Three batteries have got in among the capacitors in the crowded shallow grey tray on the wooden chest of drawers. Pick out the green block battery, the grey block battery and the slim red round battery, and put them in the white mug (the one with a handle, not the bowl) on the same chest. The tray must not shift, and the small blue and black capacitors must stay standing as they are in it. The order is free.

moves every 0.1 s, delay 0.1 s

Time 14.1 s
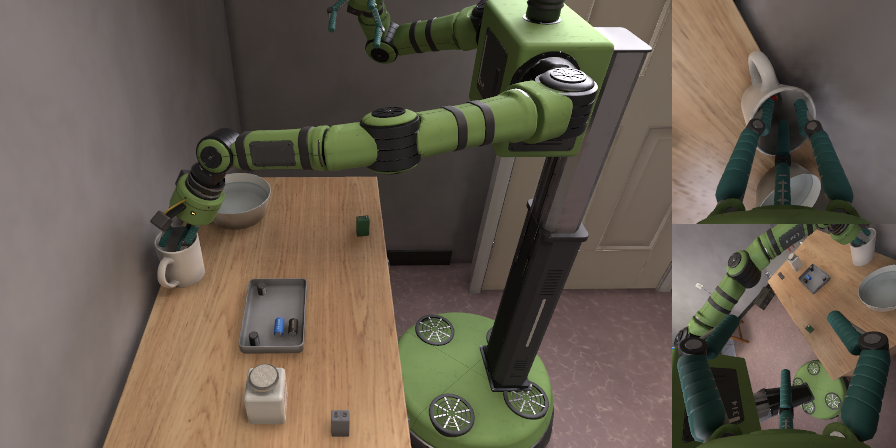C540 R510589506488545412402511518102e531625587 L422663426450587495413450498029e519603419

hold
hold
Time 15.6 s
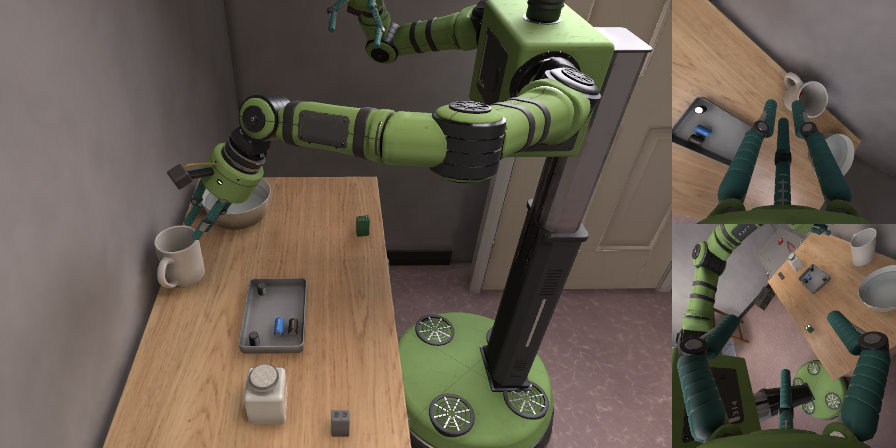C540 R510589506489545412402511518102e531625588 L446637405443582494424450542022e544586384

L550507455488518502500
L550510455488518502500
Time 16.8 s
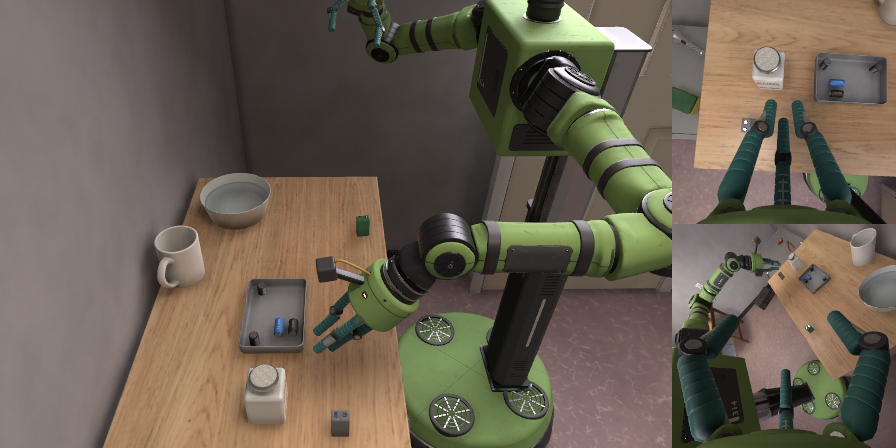C540 R510589506488545412402511518102e531625588 L497652360435576498459467585022e602606367

L539527462
L530524470
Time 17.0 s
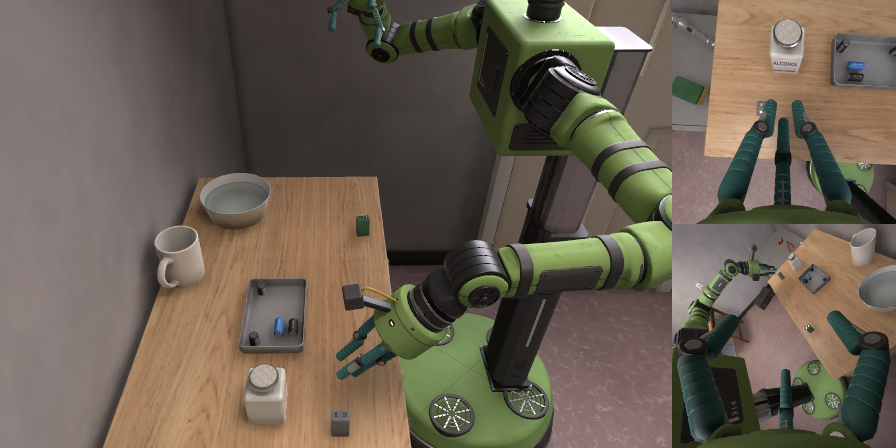C540 R510589506488545412402511518102e531625588 L506658351435576498459467585022e611609369

L521519478
L511511488
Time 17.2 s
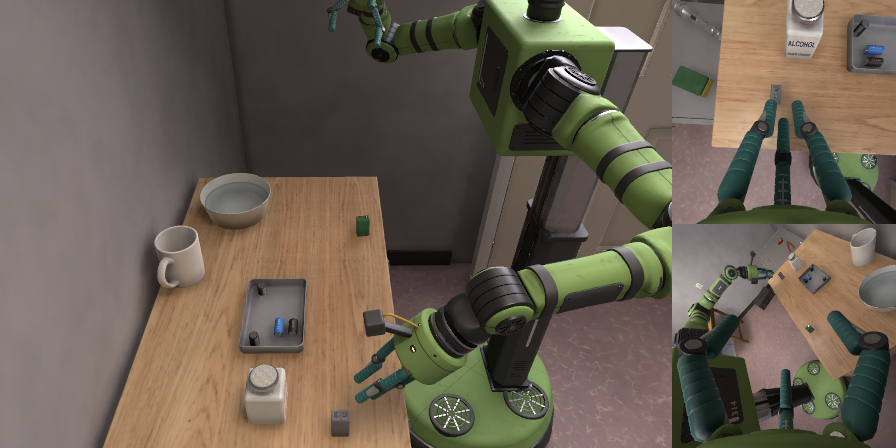C540 R510589506488545412402511518102e531625588 L510661347435576498459467585022e613610370

L504505495
hold
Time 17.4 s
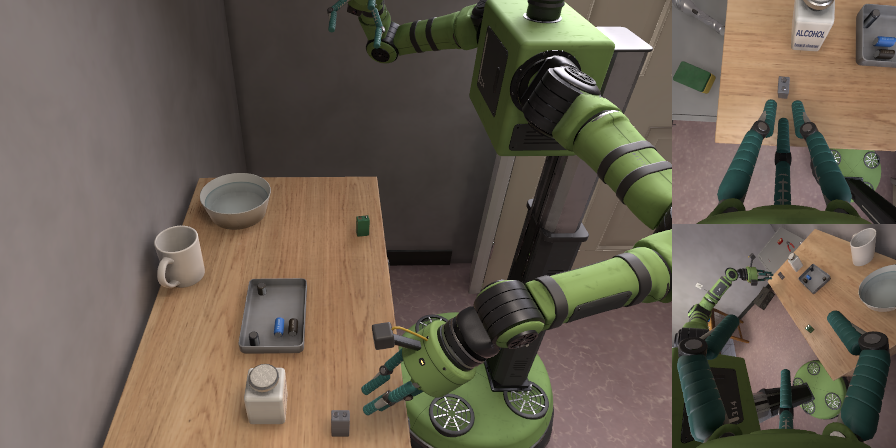C540 R510589506488545412402511518102e531625588 L512663345435576498459467585022e614610370

hold
L494507500500501500513
L488515499500502500500
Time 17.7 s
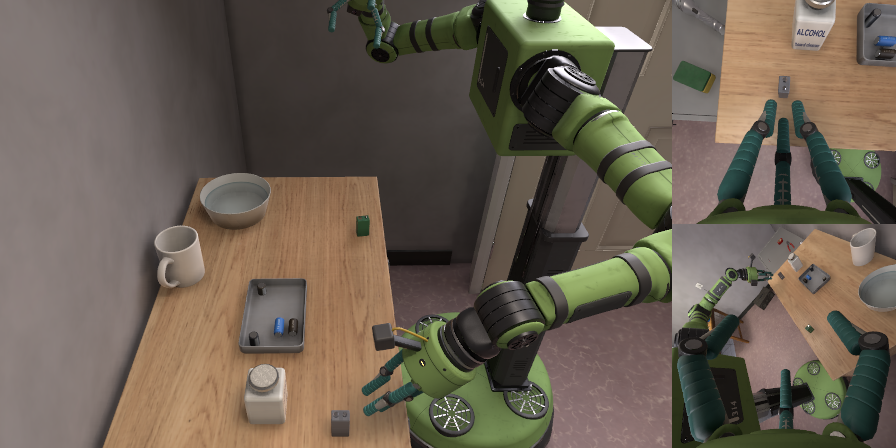C540 R510589506488545412402511518102e531625588 L512663345435576498459468585022e614610370

L482522499e478501494
L481523499500502500500e477498494
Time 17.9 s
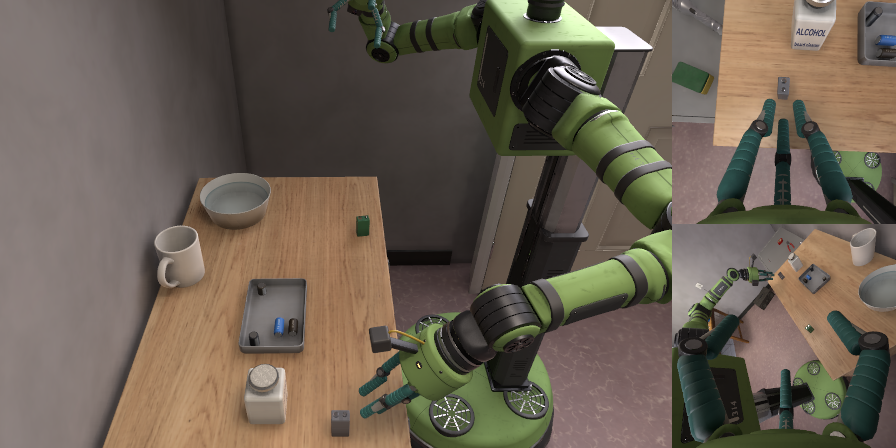C540 R511589506488545412402511518102e531625588 L510666345435576499461467586035e610610369

L483520500e477494494
L487515500e481490495
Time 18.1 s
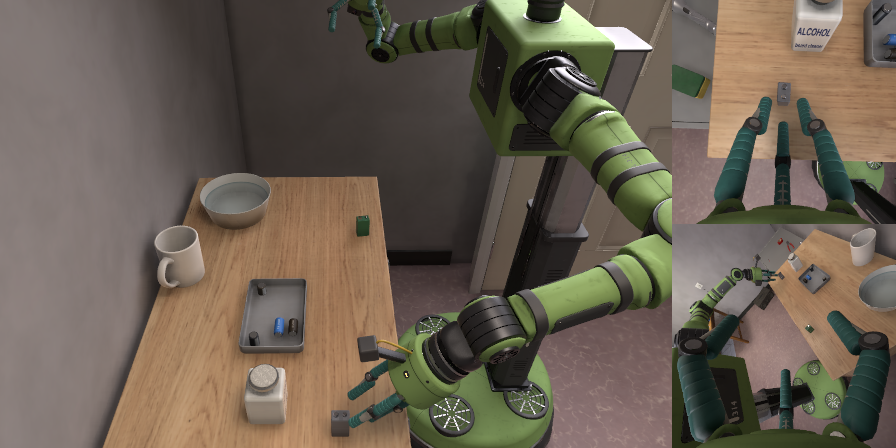C540 R510589506488545412402511518102e531625588 L506671345435576500462467586035e606609368

L493509500
hold
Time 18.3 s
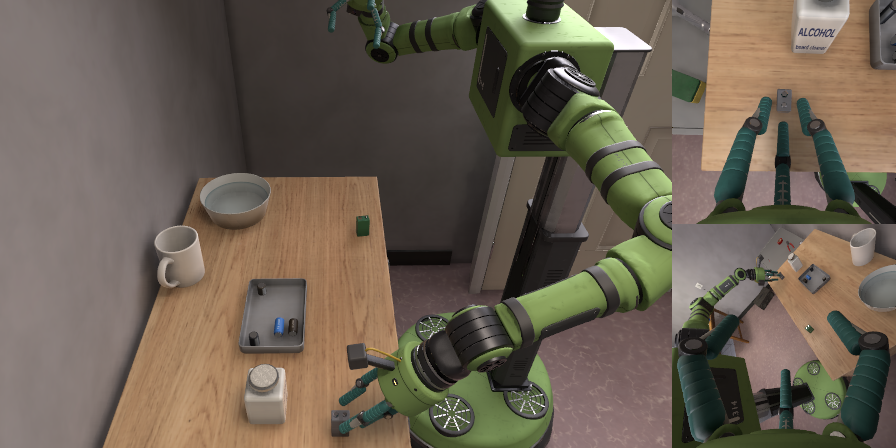C540 R510589506488545412402511518102e531625588 L503673345435576500462467587035e603608367

L500501500
hold
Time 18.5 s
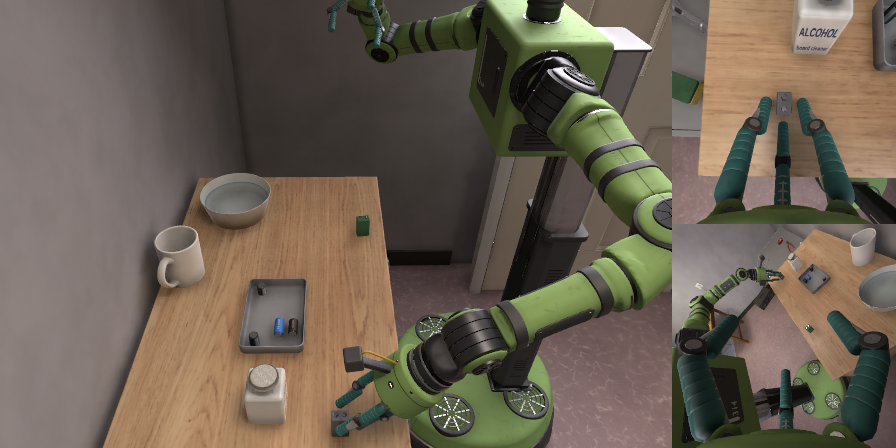C540 R510589506488545412402511518102e531625588 L503674345435576500462467586035e603608367

hold
L500500500500500500479
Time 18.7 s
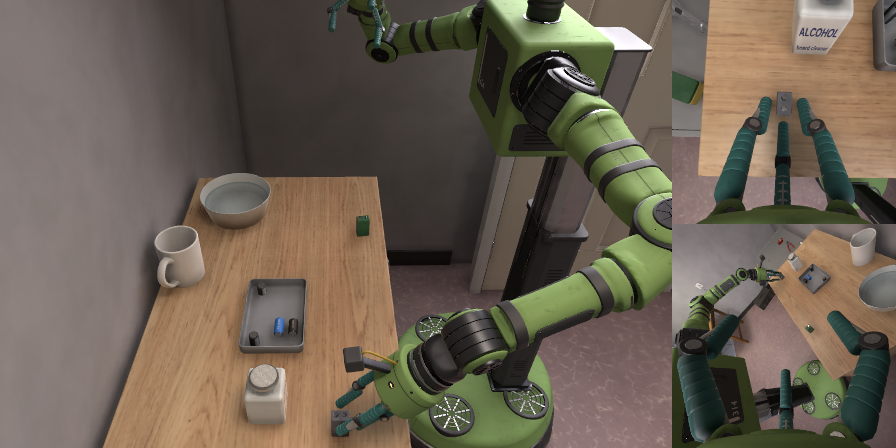C540 R510589506488545412402511518102e531625588 L503674345435576500462467587035e603608367

hold
L500500500
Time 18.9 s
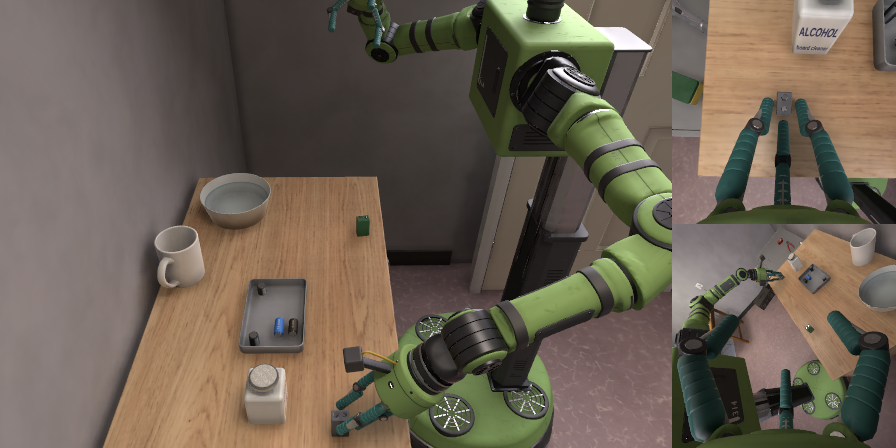C540 R510589506488545412402511518102e531625588 L503674345435576500462467587021e603608367

hold
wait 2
L498487502500500499490
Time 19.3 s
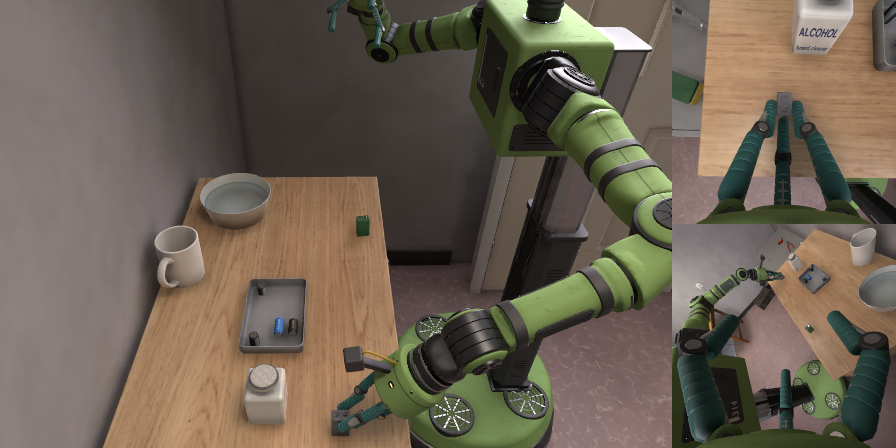C540 R510589506488545412402511518102e531625588 L503674345435576500462467587021e603608367

L495473505
L488456512
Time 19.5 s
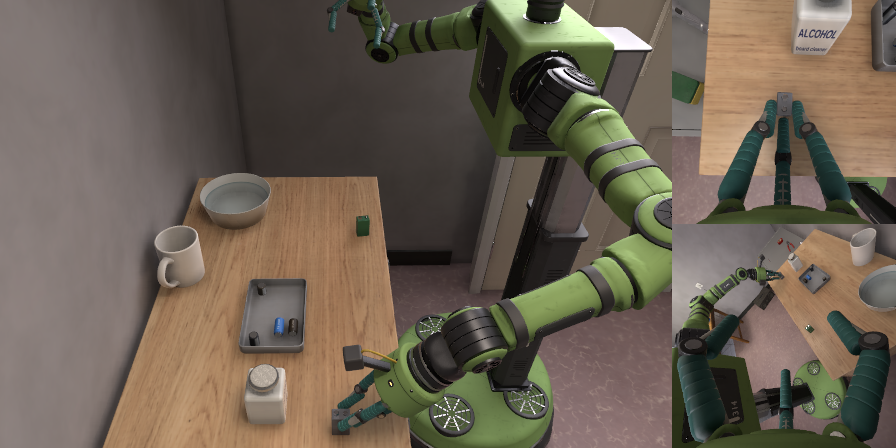C540 R510589506488545412402511518102e531625588 L503670345436577500462468587020e603607367

L482449519
L473448528
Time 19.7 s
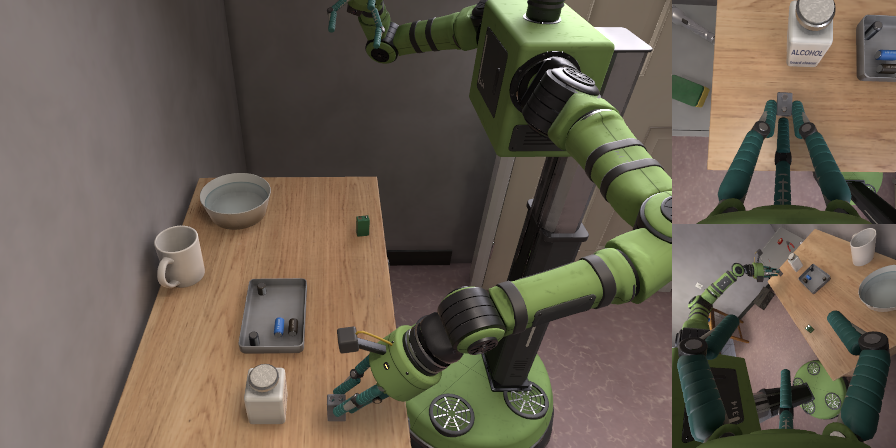C540 R510589506488545412402511518102e531625588 L501664347436577500462468586020e603607367

L467454535
L462463541497504499500
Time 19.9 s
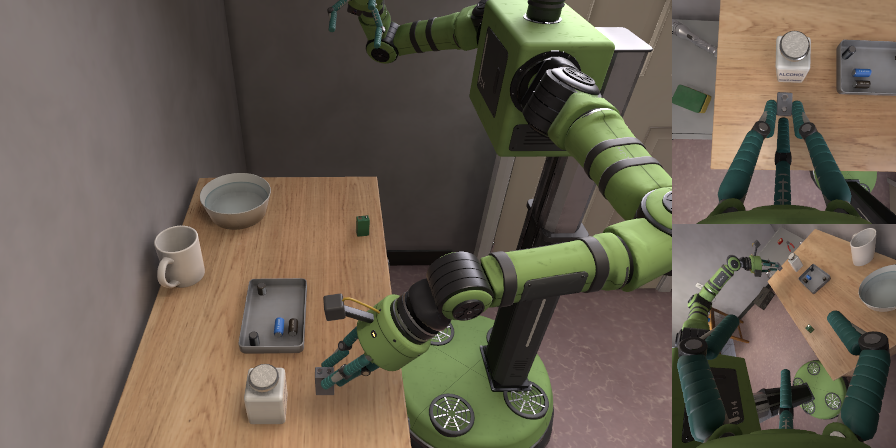C540 R510589506488545412402511518102e531625588 L496654352436577500461468586020e602605367

L459469544494507498500
L457475546492511497500
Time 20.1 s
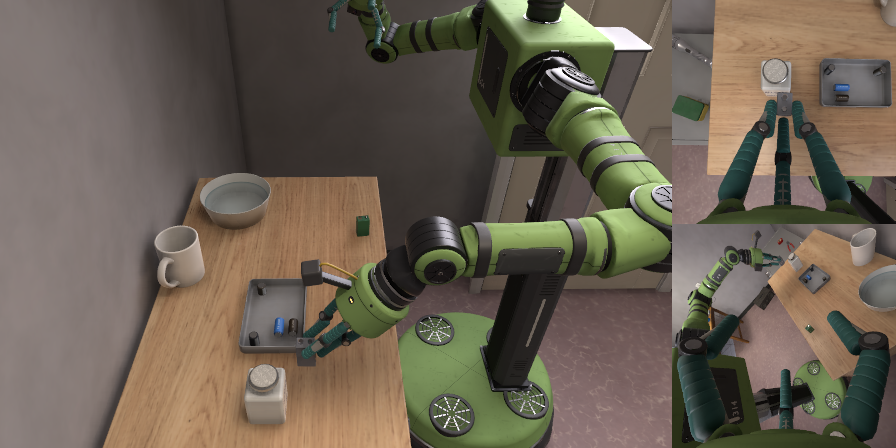C540 R510589506488545412402511518102e531625588 L489648360437577500463470588020e597603366

L456479547491512497500
L456483548491513496500
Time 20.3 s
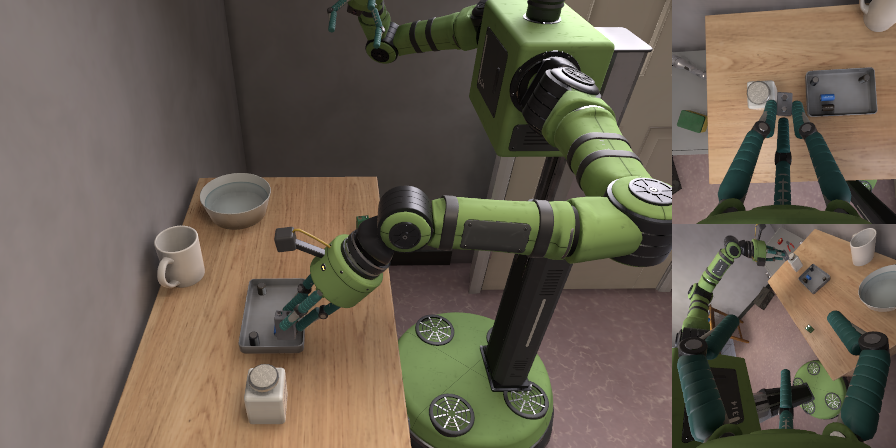C540 R510589506488545412402511518102e531625588 L479642370439579500471477593020e584599366

L456486548490514496500e446478512
L455489549490514496500
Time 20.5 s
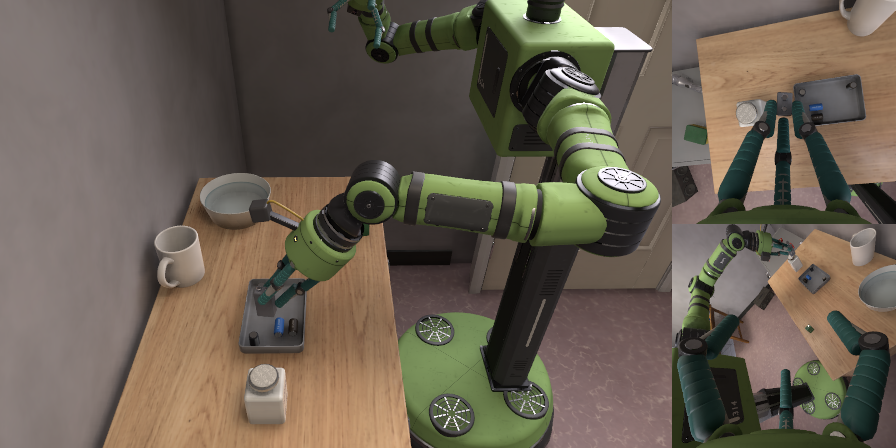C540 R510589506488545412402511518102e531625588 L471640379441581501478483596020e574595368

L455491549489514496500
L455493550490514496500
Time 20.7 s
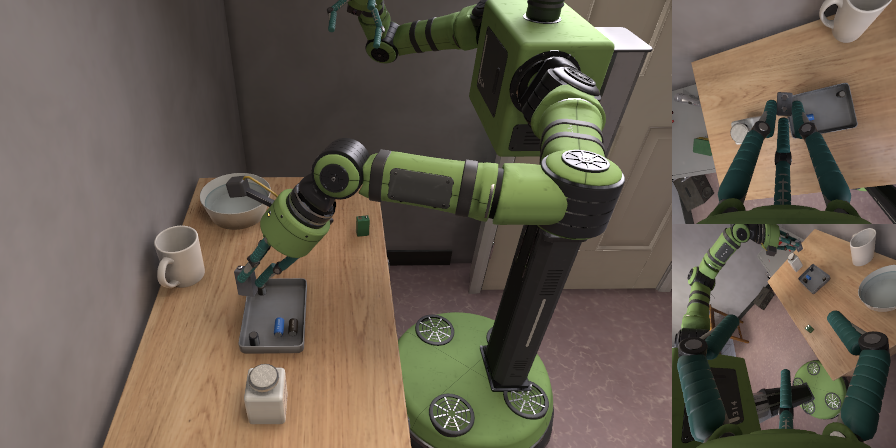C540 R510589506488545412402511518102e531625588 L463638388443582500486490599020e564591372

L455496550490514496500
L455498549490514496500
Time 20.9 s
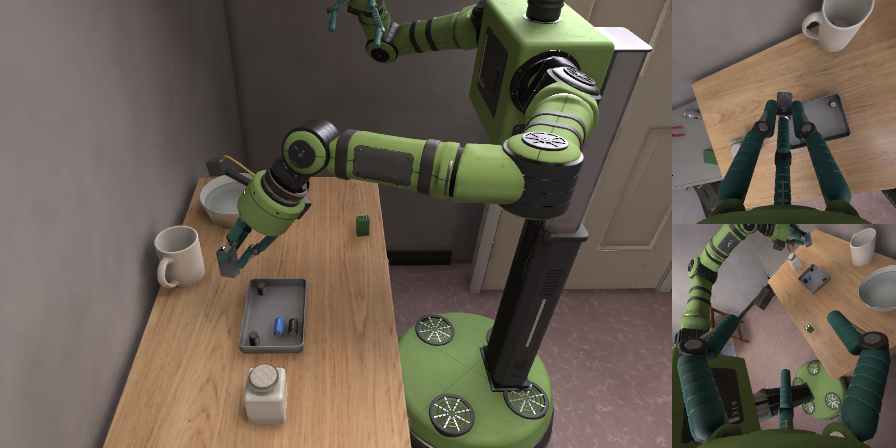C540 R510589506488545412402511518102e531625588 L455637397446584500495496600020e553588377

L455500549490514497500
L455503549490513497500
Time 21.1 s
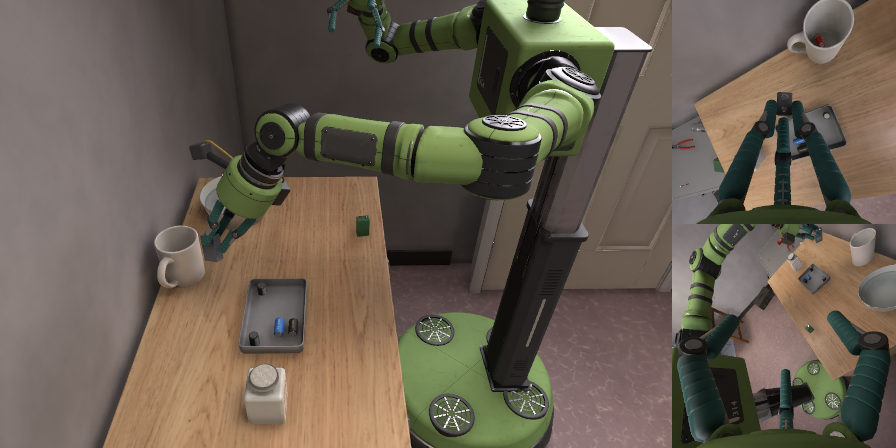C540 R510589506488545412402511518102e531625588 L446637405448585500504503600020e543586385

L455507549490513497500
L457513547489513496500
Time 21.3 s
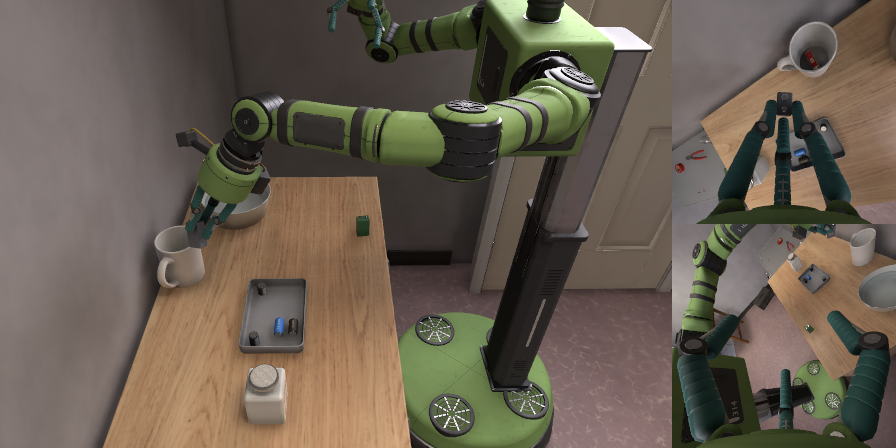C540 R510589506488545412402511518102e531625588 L440638412450586499510507599020e538586389

L461517542490513497500
L470519532492511498500
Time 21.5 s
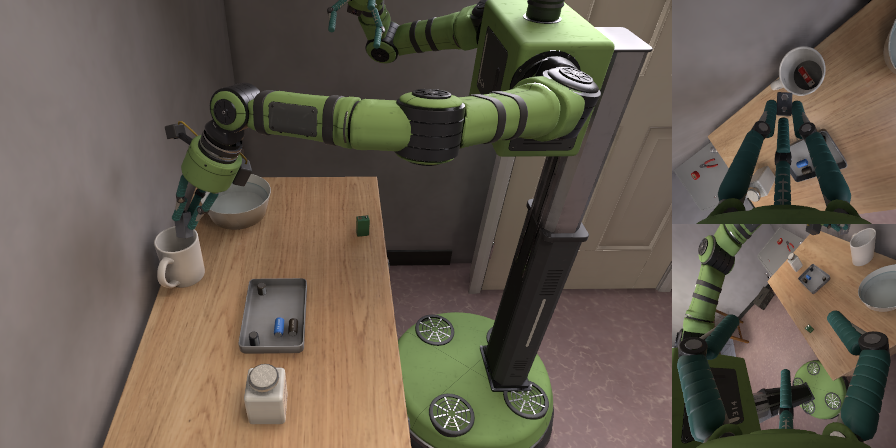C540 R510589506488545412402511518102e531625588 L431641423453588497521515597020e525588406

L480517521494508499500
L490511510
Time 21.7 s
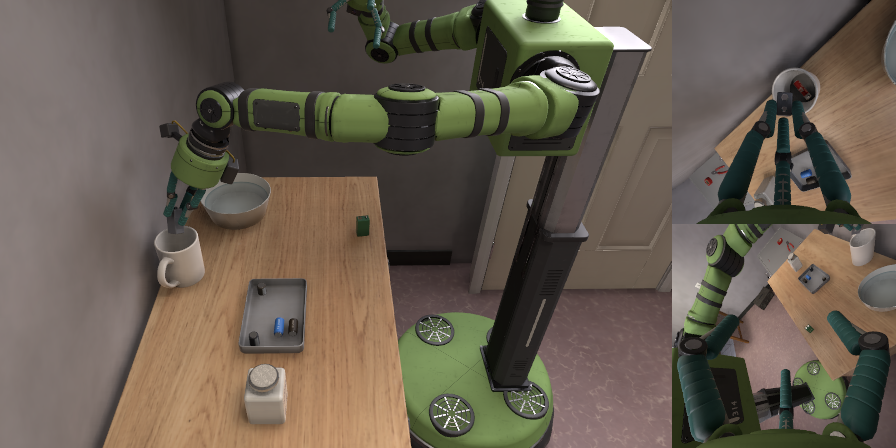C540 R510590507488545412402511518102e531625588 L426645427454588496526518595020e521591414

hold
L500501499500500500500
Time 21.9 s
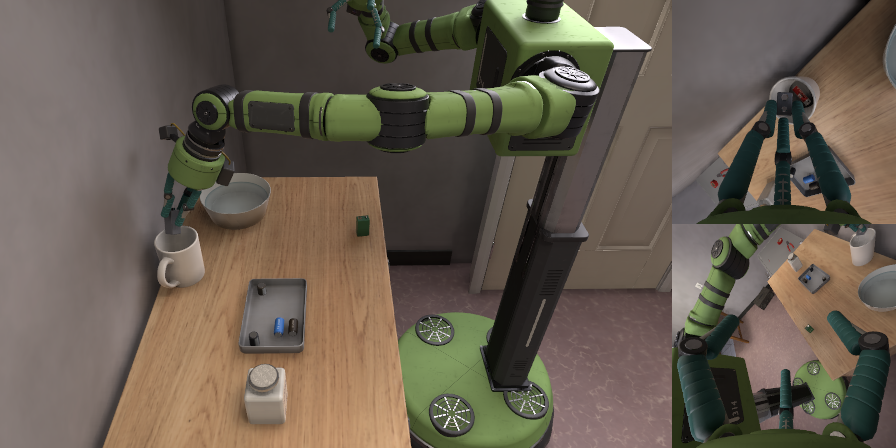C540 R510589506488545412402511518102e531625588 L425646429453588496528519594020e520592416

hold
L500500499
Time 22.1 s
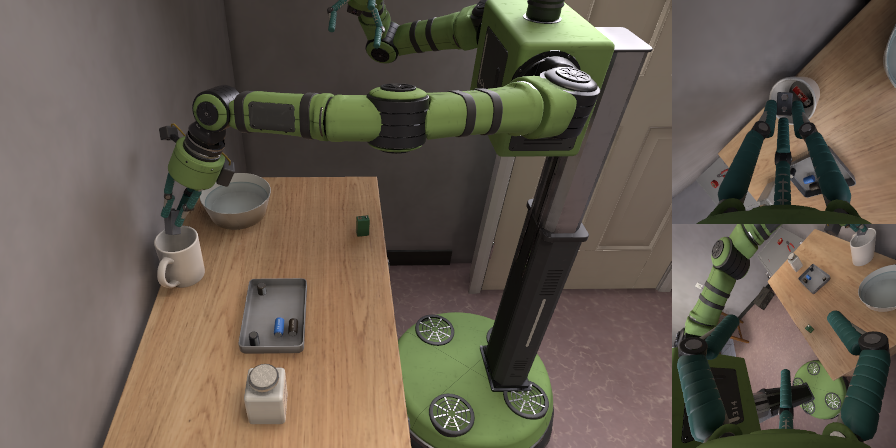C540 R510589506488545412402511518102e531625588 L426646428453588496528519594020e520592416

hold
L499502500
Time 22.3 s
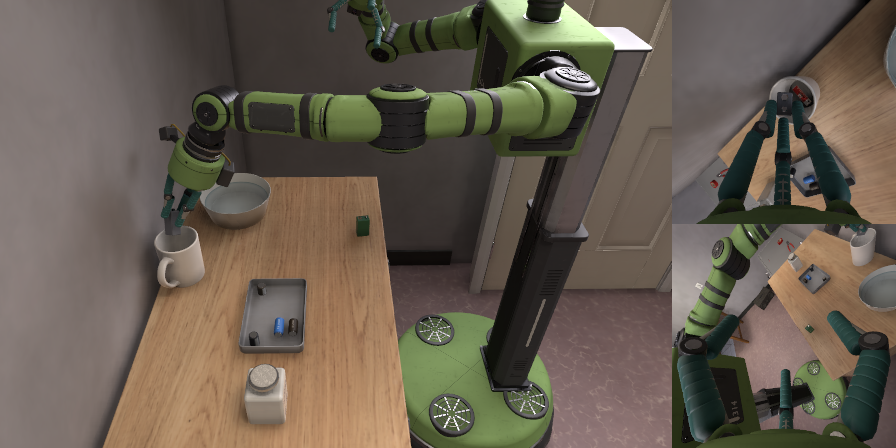C540 R510589506488545412402511518102e531625588 L426646428454588496528519594020e520592416

L499511499
L497522498
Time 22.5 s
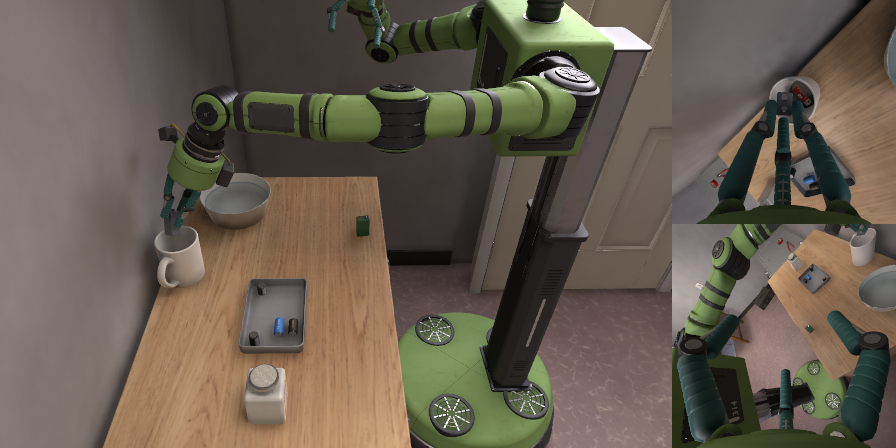C540 R510589506488545412402511518102e531625588 L425647428454588496528519594020e520593416

L495531497
L494534496
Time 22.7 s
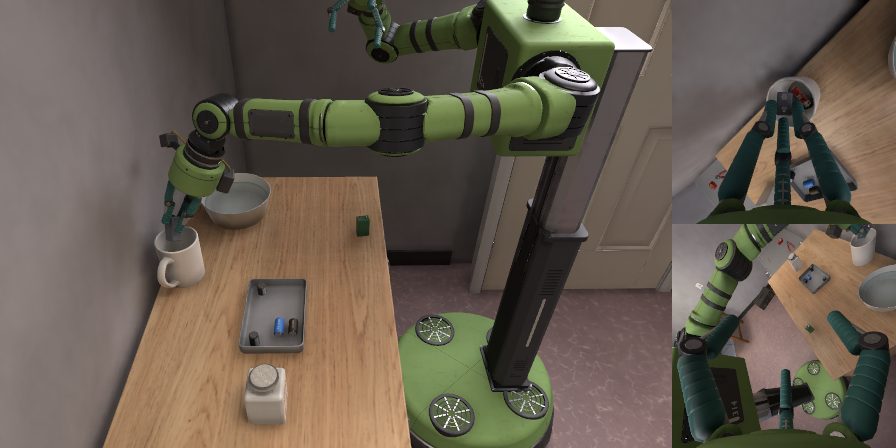C540 R510589506488545412402511518102e531625588 L425650428454589496528519594020e520594417

L494531498
L496526499
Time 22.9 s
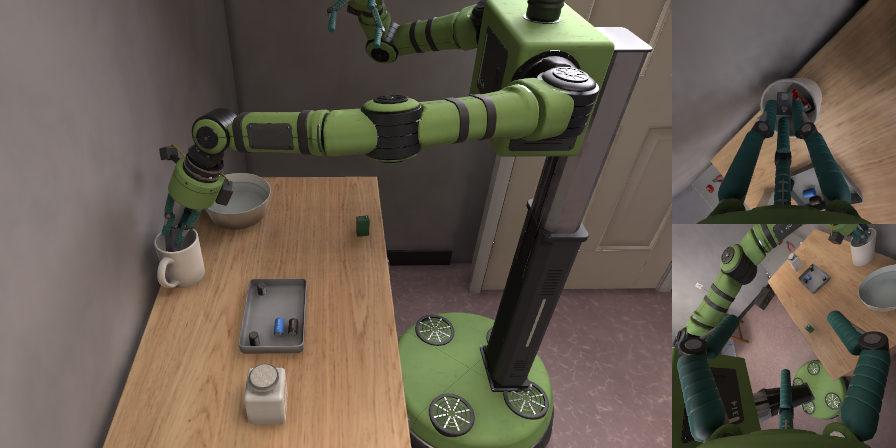C540 R510589506488545412402511518102e531625588 L424658427454589496528519594020e519600420

L498516501
hold
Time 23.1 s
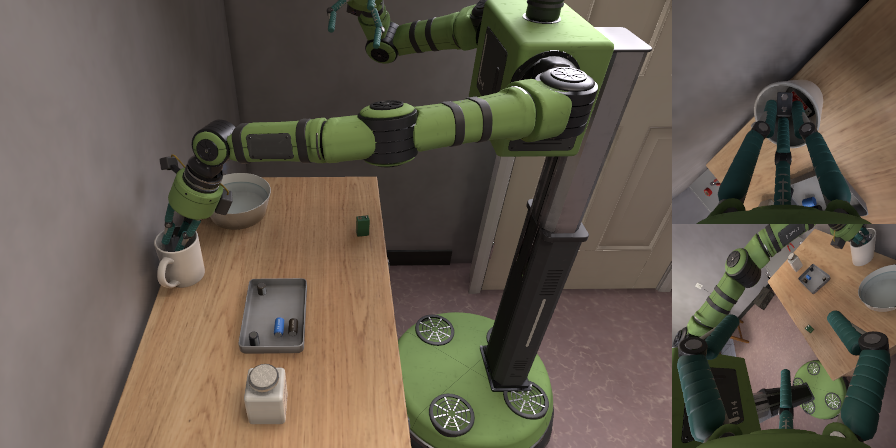C540 R510589506488545412402511518102e531625588 L423662427454589496528519594020e518602422

hold
hold
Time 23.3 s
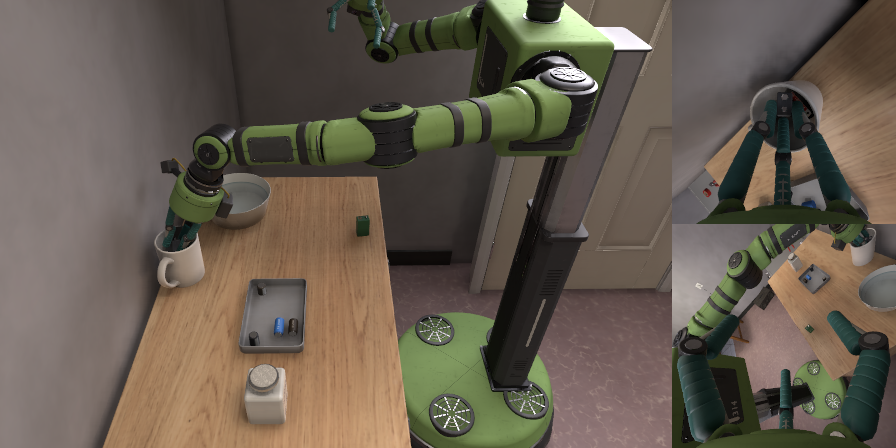C540 R510589506488545412402511518102e531625588 L423662427453588496528519594020e518602422

L500500500500500500515
L500500500500500500505
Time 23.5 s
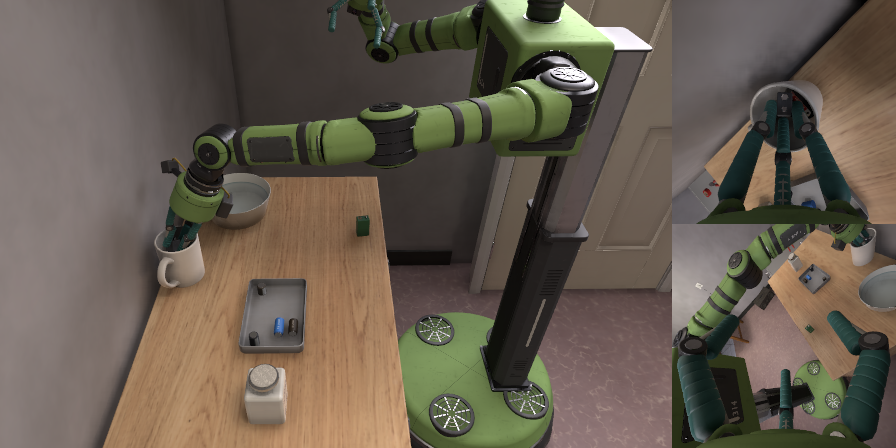C540 R510589506488545412402511518102e531625588 L423662427454588496528519594020e518602422

hold
hold
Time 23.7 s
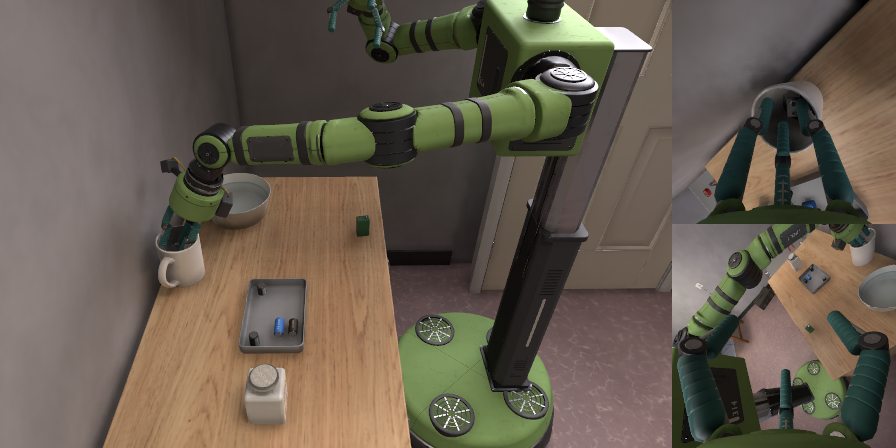C540 R510589506488545412402511518102e531625588 L423662427453588496528519594028e518602422

hold
hold
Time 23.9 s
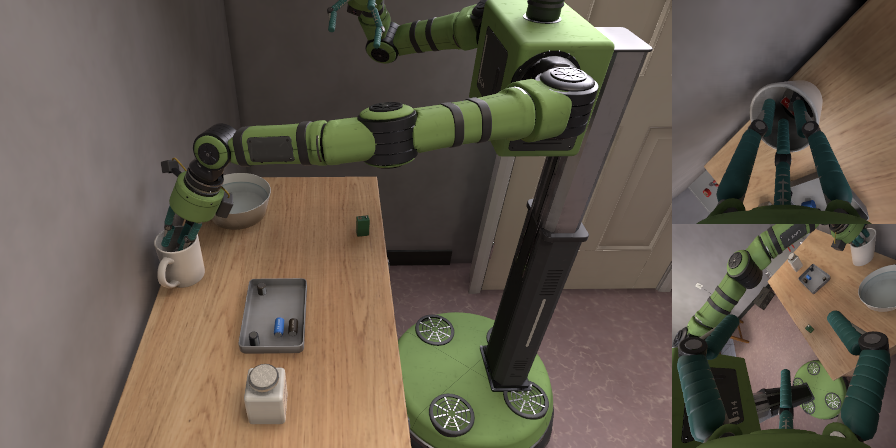C540 R510589506488545412402511518102e531625588 L423662427454588496528519594025e518602422

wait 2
L503487502
L508474503
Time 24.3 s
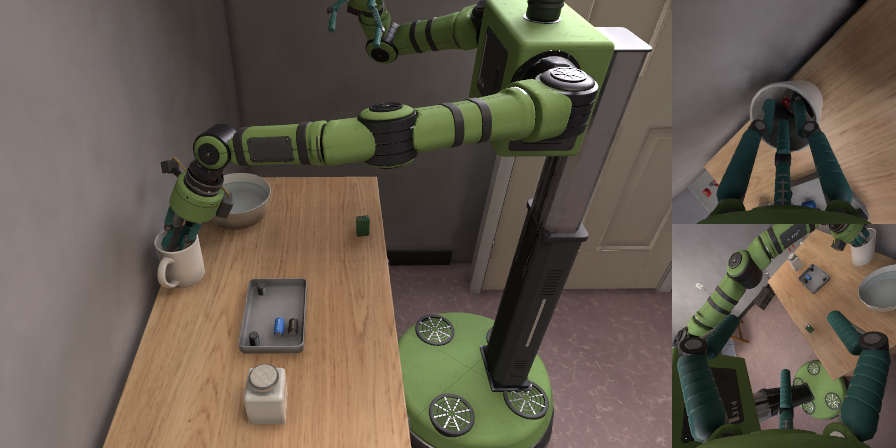C540 R510589506488545412402511518102e531625588 L423662427454588496528519594025e519602421

L515457505e511465472
L525452505
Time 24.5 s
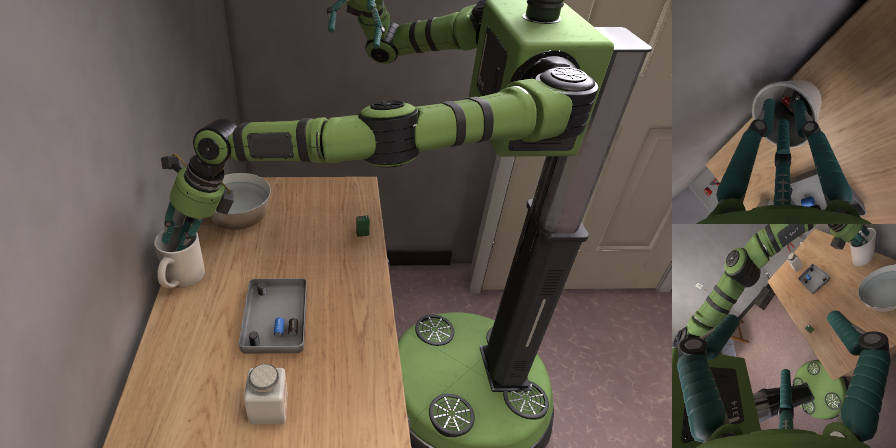C540 R510590506488545412402511518102e531625588 L424657428453588495528519594025e520596416

L537458508
L549471509501501499500
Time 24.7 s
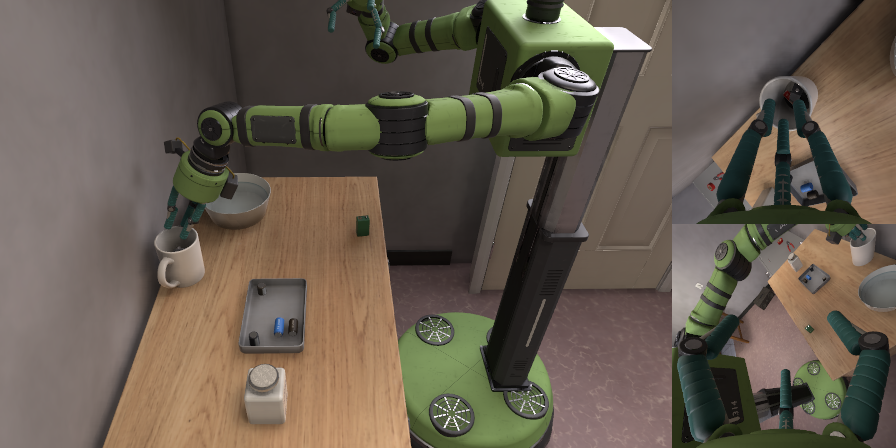C540 R510589506488545412402511518102e531625588 L429648429453588495527520594025e524589409

L558486511503505498500
L563496511506508496500
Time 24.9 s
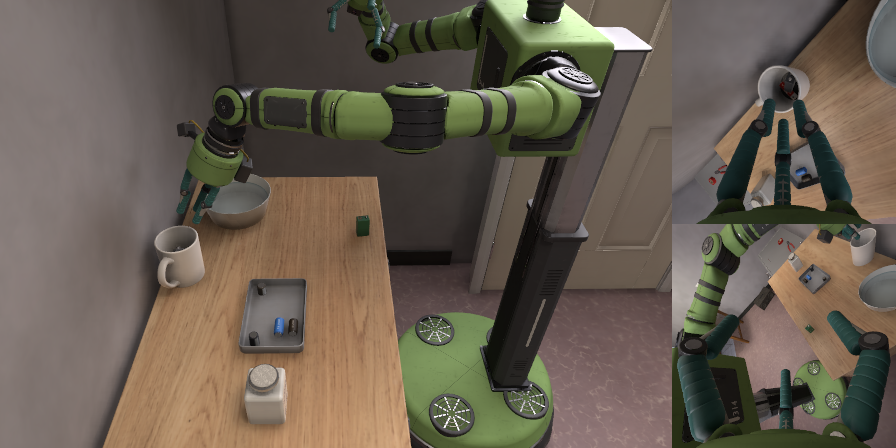C540 R510589506489545411402511518102e531625588 L438643431453588496528519594025e529584401

L566505512509512495500
L567510513511515494500
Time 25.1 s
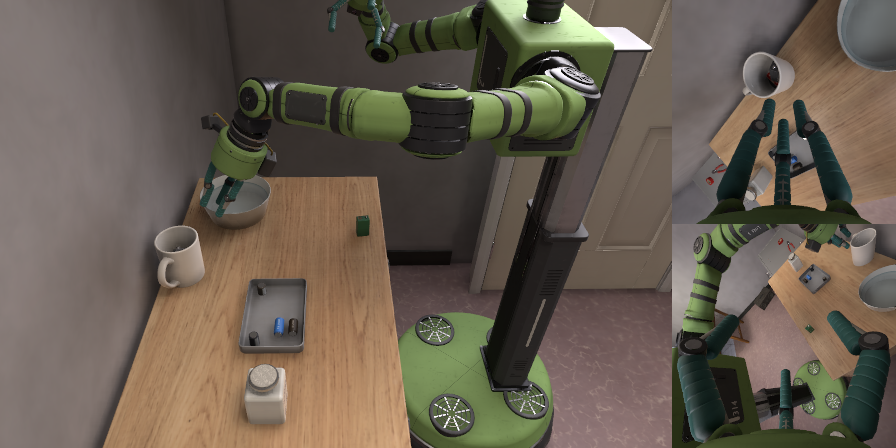C540 R510589506489545411402511518102e531625588 L449643433455589502534515593025e536584392

L567514514512517494500
L566516515513517494500e539512465
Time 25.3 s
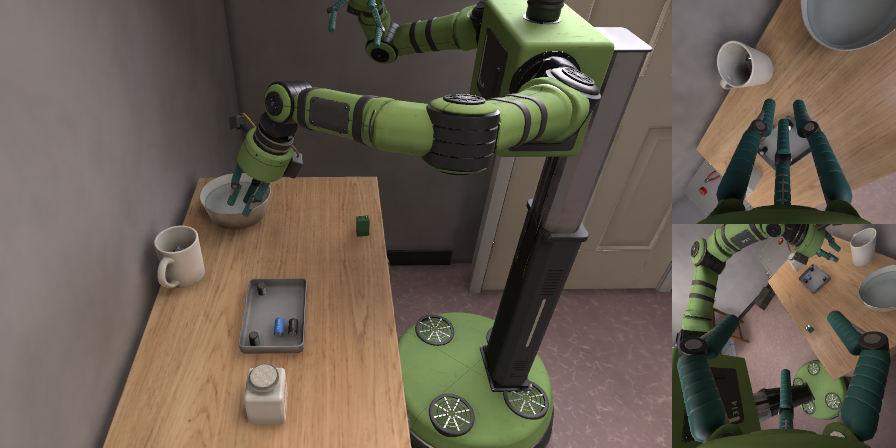C540 R510589506489545411402511518102e531625588 L459644435457590509540510591025e539585388

L566519514513517494500
L566520514513518494500
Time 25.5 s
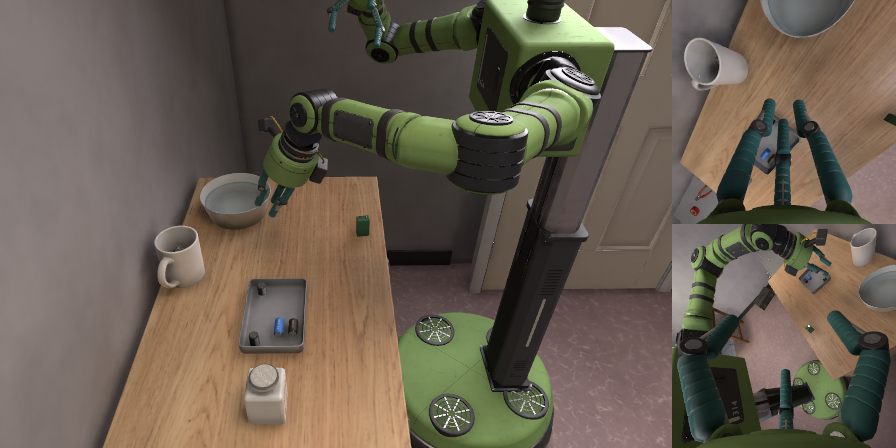C540 R510589506489545412402511518102e531625588 L473647438463590523552500586025e550588379

L566522514513518494500
L565523514513518494500
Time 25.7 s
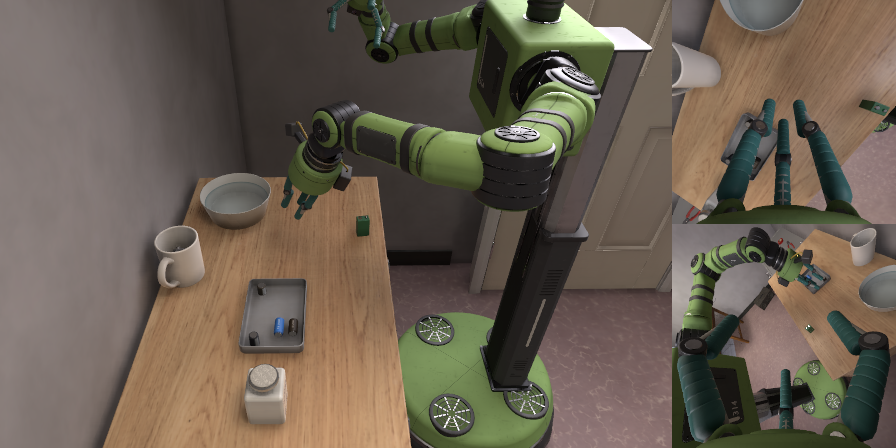C540 R510589506489545412402511518102e531625588 L485651440469589534561491579025e557592374

L562524513513517494500
L559523512512516494500
